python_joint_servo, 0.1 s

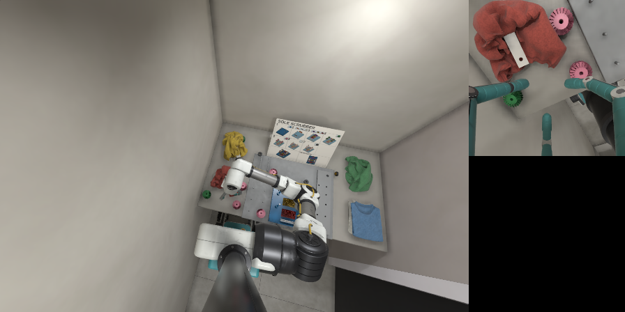R joints 39 19 -71 117 -134 100 57, 268 85 934, 0 13 -99, -90 -44 -6, 63, tips 0 -38 200, 33 18 200, -33 19 200. Torso joints 529. Base. Camera 33 4 2031, 40 7 -92, 16 -99 0
arm.servo_j([0.684, 0.333, -1.244, 2.049, -2.336, 1.749, 0.990])
arm.gripper.move(0.063)
arm.move_thumb(0.000, -0.038, 0.200)
arm.move_index(0.033, 0.018, 0.200)
arm.move_middle(-0.033, 0.019, 0.200)
torso.move(0.529)
base.move(0.000, 0.000, 0.000)

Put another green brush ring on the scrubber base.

arm.servo_j([0.683, 0.203, -1.281, 1.930, -2.388, 1.720, 1.006])
arm.gripper.move(0.062)
arm.move_index(0.032, 0.018, 0.200)
